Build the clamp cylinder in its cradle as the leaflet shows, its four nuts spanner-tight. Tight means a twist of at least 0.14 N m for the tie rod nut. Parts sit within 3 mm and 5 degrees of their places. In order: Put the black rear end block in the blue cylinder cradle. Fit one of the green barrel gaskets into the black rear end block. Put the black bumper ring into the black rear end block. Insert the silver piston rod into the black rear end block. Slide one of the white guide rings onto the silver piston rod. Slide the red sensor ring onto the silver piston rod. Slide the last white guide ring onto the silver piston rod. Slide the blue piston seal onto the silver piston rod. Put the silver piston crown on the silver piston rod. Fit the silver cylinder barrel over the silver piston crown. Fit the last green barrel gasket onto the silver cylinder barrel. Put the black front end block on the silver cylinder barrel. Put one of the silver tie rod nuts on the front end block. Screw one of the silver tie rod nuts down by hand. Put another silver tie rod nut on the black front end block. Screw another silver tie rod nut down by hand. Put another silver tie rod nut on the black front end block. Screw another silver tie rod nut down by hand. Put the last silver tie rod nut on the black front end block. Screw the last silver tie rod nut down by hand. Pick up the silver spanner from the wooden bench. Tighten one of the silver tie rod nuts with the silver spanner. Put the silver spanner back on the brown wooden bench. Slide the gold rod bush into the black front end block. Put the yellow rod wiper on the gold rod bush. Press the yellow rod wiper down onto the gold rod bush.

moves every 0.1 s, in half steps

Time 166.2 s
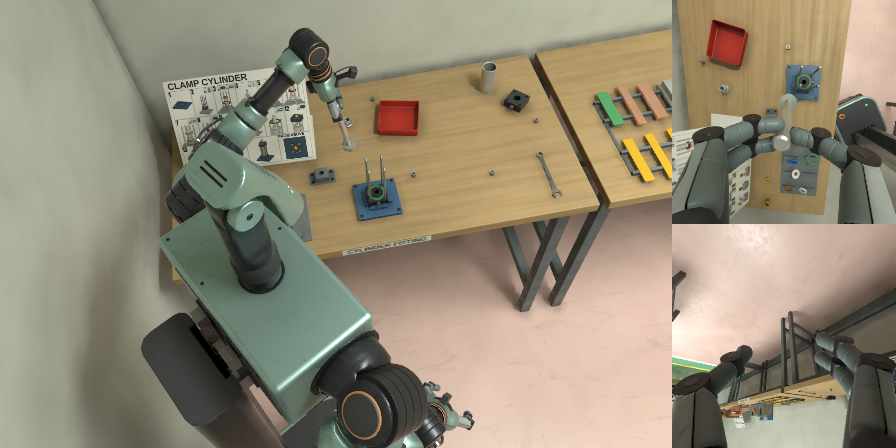C556 R531842346532585541419502559070t500456645i512543647m488543647e453767276 L474777515518598509516506401005t500513629i512493630m488489631e406752464

L548496468
L544498470
L541500471
L538500474
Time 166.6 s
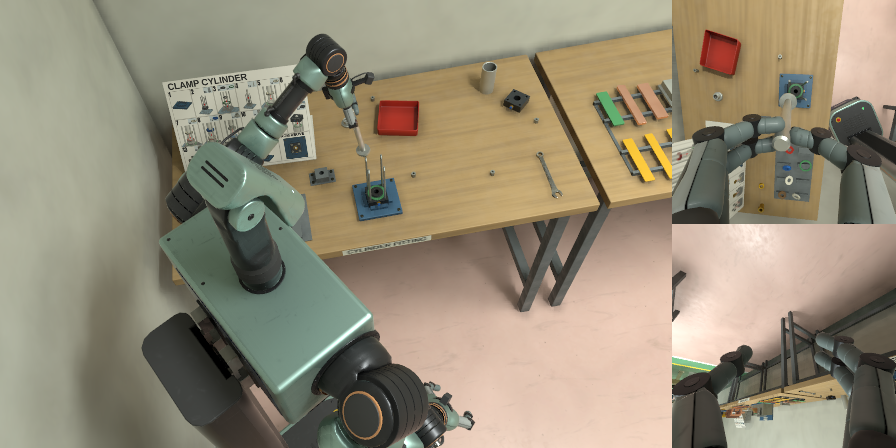C556 R531842346532585541419502559070t500456645i512543647m488543647e453766276 L483778510518598509516506401005t500513629i512493630m488489631e417758461

L534498477
L529496481
L524496483
L518498485i500505498m500515489
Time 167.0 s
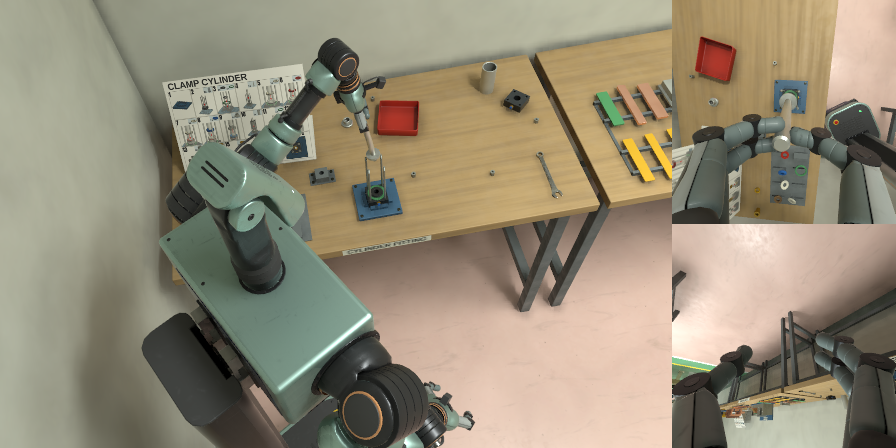C556 R531842346532585541419502559070t500456645i512543647m488543647e453766276 L489778506518598509516506401005t500513629i512493630m488489631e425761458

L512498487
L507496489502500499500
hold
hold
